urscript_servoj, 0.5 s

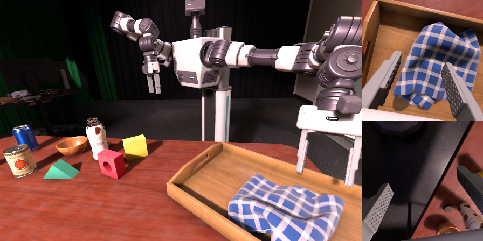R joints 122 14 -93 133 -66 21 -137, 335 -5 217, 2 10 -99, 14 98 10, 104. L joints 118 106 -100 81 -75 -7 -109, 344 728 137, 49 17 -86, 19 -98 -9, 63. Torso joints 619. Camera 719 794 373, -52 -77 -35, -82 58 -5
servoj([2.1325, 0.2361, -1.6306, 2.3214, -1.1523, 0.3663, -2.3956]) # right
rq_move(0) # right
servoj([2.0615, 1.8539, -1.7391, 1.4103, -1.3024, -0.1183, -1.8966]) # left
rq_move(101) # left
set_torso([0.619])

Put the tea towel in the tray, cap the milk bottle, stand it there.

servoj([2.0614, 0.4206, -1.6467, 2.3103, -1.1188, 0.2692, -2.3721]) # right
servoj([1.9246, 1.6560, -1.6818, 1.5613, -1.1930, -0.2442, -1.6387]) # left
